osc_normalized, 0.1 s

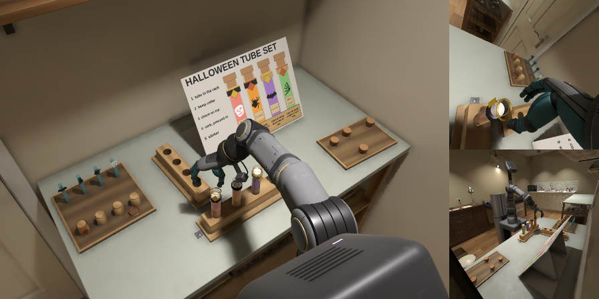R 452 -15 158, 0 0 -100, 72 70 0, 45, tips 12 10 104, 20 68 105, 6 68 105. Base. Camera -74 297 960, 55 -38 -74, -57 -82 0

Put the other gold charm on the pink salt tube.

[-0.007, 0.008, -0.002, 0.000, 0.000, 0.000, -0.13, 0.000, 0.000, 0.000, 0.000, 0.000, 0.000, 0.000, 0.000, 0.000, 0.000, 0.000, 0.000]
